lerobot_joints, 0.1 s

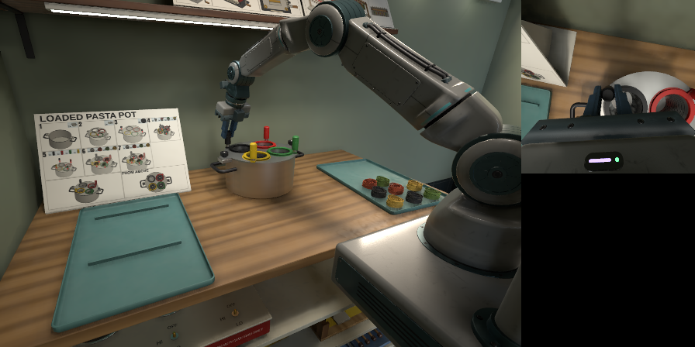R joints -23 51 -13 63 13 45 -5, 767 210 1066, 36 10 -93, 25 -97 0, 21. Torso joints 615. Base. Camera -141 531 1308, 83 -42 -38, -44 -90 2
{"j1.pos": -23.4, "j2.pos": 51.2, "j3.pos": -13.2, "j4.pos": 62.7, "j5.pos": 13.2, "j6.pos": 45.2, "j7.pos": -5.3, "grip.pos": 19, "t1.pos": 614.8, "forward.pos": 0.0, "left.pos": 0.0, "turn_left.pos": 0.0}

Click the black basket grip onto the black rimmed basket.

{"j1.pos": -24.3, "j2.pos": 51.8, "j3.pos": -14.8, "j4.pos": 62.8, "j5.pos": 15.2, "j6.pos": 44.9, "j7.pos": -6.3, "grip.pos": 0, "t1.pos": 614.7, "forward.pos": 0.0, "left.pos": 0.0, "turn_left.pos": 0.0}
